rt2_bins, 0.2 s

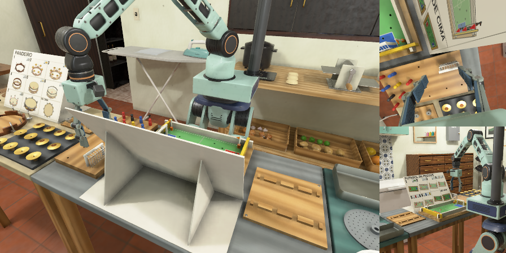R 565 -235 932, 0 0 -100, 100 -1 0, 92. Base. Camera 960 274 1296, -79 -36 -50, -42 91 1

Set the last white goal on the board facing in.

0 142 126 112 128 128 128 85 128 128 128
